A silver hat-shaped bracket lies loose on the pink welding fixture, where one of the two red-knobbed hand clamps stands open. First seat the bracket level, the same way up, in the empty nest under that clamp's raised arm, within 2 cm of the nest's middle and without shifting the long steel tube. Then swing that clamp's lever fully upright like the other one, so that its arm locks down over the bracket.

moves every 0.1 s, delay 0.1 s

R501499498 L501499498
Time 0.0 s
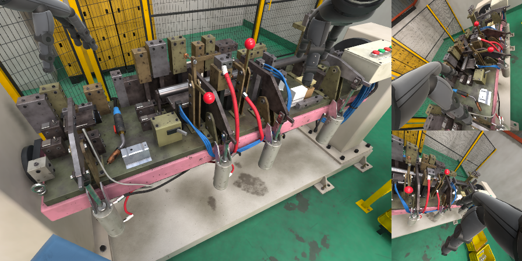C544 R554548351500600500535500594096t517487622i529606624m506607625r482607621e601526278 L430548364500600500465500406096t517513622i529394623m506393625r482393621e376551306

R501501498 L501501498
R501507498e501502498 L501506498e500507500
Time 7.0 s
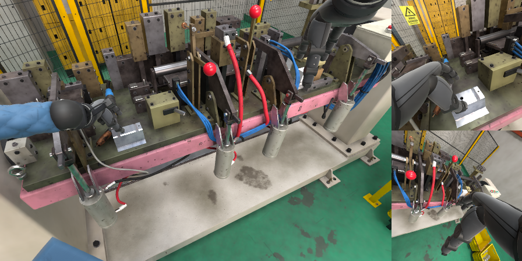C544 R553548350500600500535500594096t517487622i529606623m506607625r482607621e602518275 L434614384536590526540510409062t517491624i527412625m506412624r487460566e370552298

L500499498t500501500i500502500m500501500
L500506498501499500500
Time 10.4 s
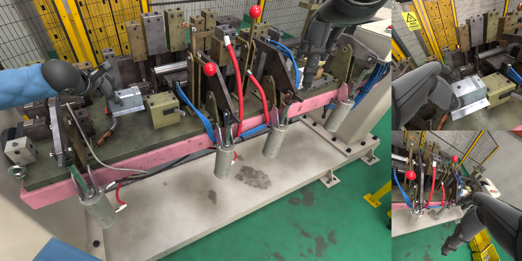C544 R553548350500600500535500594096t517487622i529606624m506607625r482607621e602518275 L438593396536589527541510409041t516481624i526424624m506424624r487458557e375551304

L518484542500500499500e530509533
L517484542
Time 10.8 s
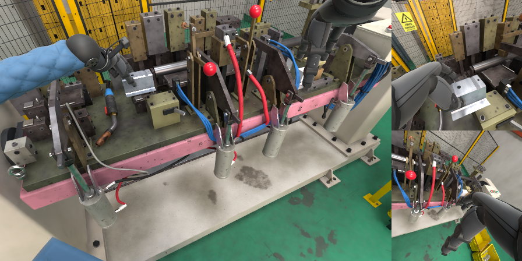C544 R553548350500600500535500594096t517487622i529606624m506607625r482607621e602518274 L446587415537589526541509409041t516481624i526424624m506424624r487458557e389554318

L522486541
L528489537
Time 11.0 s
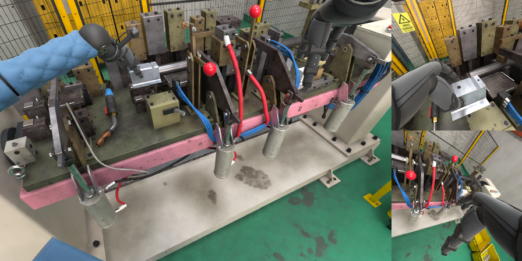C544 R553548349500600500535500594096t517487622i529606624m506607625r482607621e602518274 L451585424537589525541509409041t516481624i526424624m506424624r487458557e398555324

L534492533501499499500
L539496527
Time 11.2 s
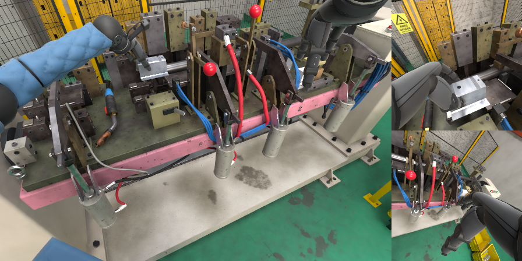C544 R553548349500600500535500594096t517487622i529606624m506607625r482607621e602518274 L458584432538589525541508409041t516481624i526424624m506424624r487458557e409554330

L541500522
L538507517
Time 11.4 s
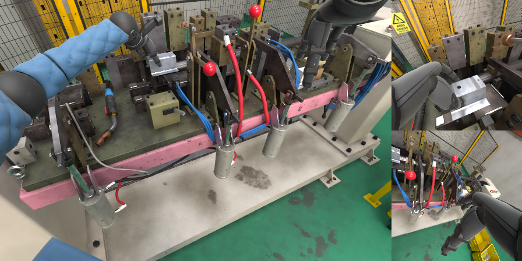C544 R553548349500600500535500594096t517487622i529606624m506607625r482607621e602518274 L467584437538589525541508409041t516481624i526424624m506424624r487458557e421553333

L532513512
L522513508
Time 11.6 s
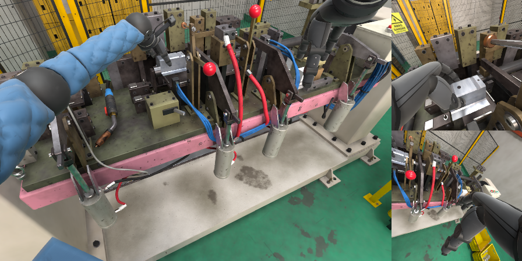C544 R553548349500600500535500594096t517487622i529606623m506607625r482607621e602518274 L474588441538589525541508409041t516481624i526424624m506424624r487458557e430553335

L513510504
L505505501
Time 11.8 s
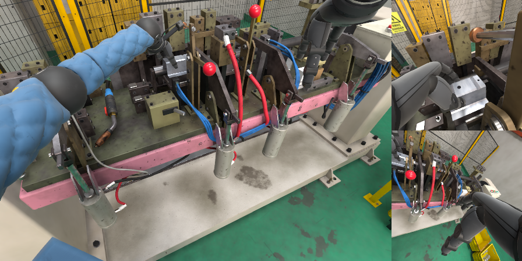C544 R553548349500600500535500594096t517487622i529606624m506607625r482607621e602518274 L477590442538589526541509409040t516481624i526424624m506424624r487458557e435553335

L501500498501500500500
hold
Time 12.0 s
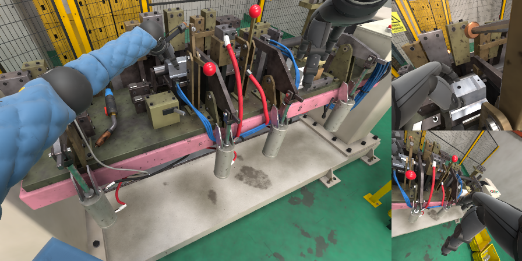C544 R553548349500600500535500594096t517487622i529606624m506607625r482607621e602518274 L478591443538589526541509409040t516481624i526424624m506424624r487458557e436554335

hold
hold
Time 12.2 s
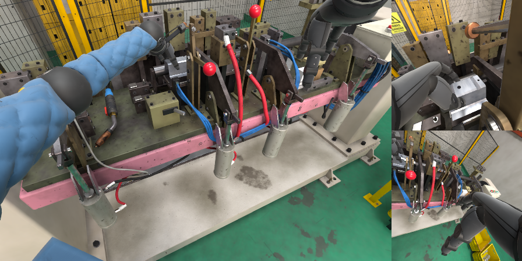C544 R553548349500600500535500594096t517487622i529606624m506607625r482607621e602518274 L478591443538589526541509409040t516481624i526424624m506424624r487458557e436554335

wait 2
Lt507461486r500499500
hold
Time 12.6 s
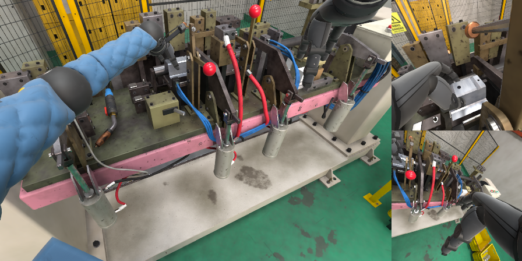C544 R553548349500600500535500594096t517487622i529606623m506607625r482607621e602518274 L478591443538589526541509409041t517481624i526424624m506424624r486458557e436554335

hold
L499504496
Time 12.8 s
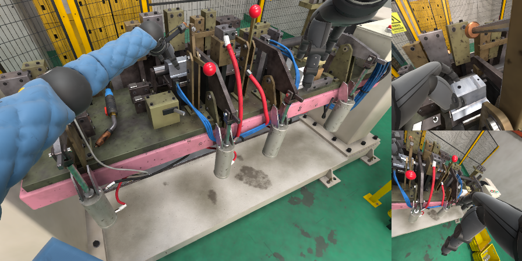C544 R553548349500600500535500594096t517487622i529606623m506607625r482607621e602518274 L478591443538589526541509409040t519481624i526424624m506424624r486457557e436554335

L498510496500500499500
L499511497
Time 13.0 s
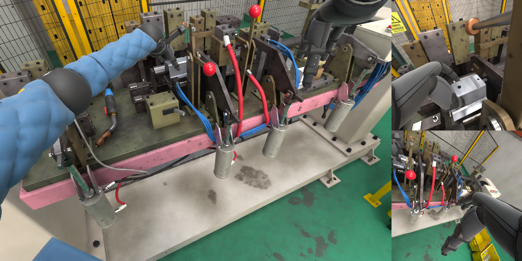C544 R553548349500600500535500594096t517487622i529606624m506607625r482607621e602518274 L477594442538589526541509409040t519481624i526424624m506424624r486457557e435555335

L500508498t503460486
L500507498
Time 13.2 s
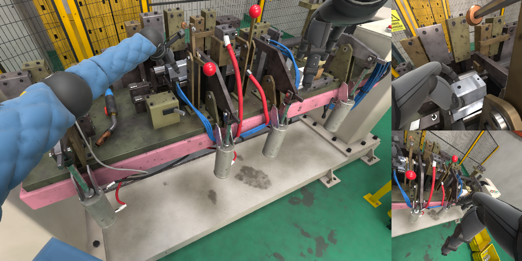C544 R553548349500600500535500594096t517487622i529606623m506607625r482607621e602518274 L478596442539588526541509409040t518481624i526424624m506424624r486457557e436556335

L499505498
L499505498
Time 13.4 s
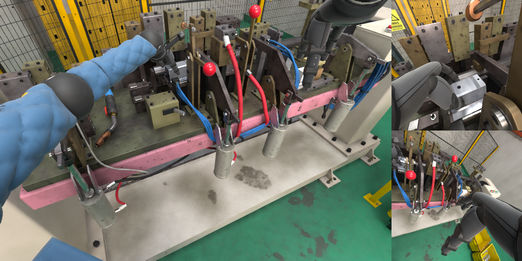C544 R553548349500600500535500594096t517487622i529606624m506607625r482607621e602518275 L477596443539588527541509409040t518481624i526424624m506424624r486457557e436556335

L499505498
L499505498500500501500
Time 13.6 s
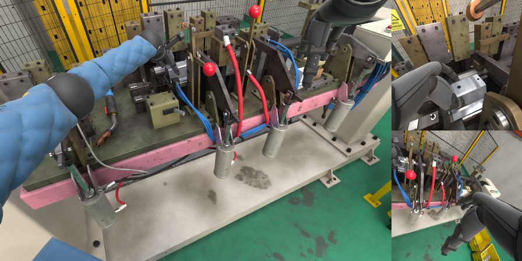C544 R553548350500600500535500594096t517487622i529606623m506607625r482607621e602518275 L477596443539588526541509409040t518481624i526424624m506424624r486457557e436556335

hold
L499504498
L499500498
L500497498
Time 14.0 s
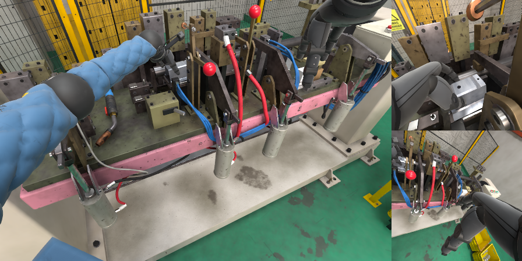C544 R553548350500600500535500594096t517487622i529606624m506607625r482607621e602518275 L477596443539588526541509409040t518481624i526424624m506424624r486457557e436556335

L499496499498500501500
L499496499497501501500
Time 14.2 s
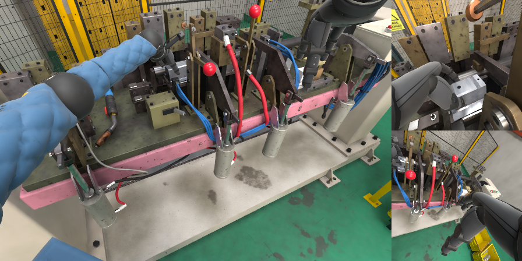C544 R553548350500600500535500594096t517487622i529606623m506607625r482607621e602518274 L477596443539588526541508409040t517481624i526425624m506424624r486457557e437555335

hold
hold
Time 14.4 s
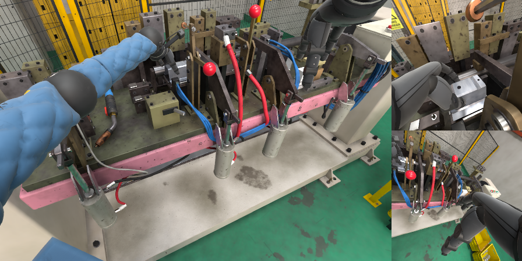C544 R553548349500600500535500594096t517487622i529606624m506607625r482607621e602518274 L477596443539589523540506408040t517481624i526424624m506424624r486457557e439554335

L500496497
hold
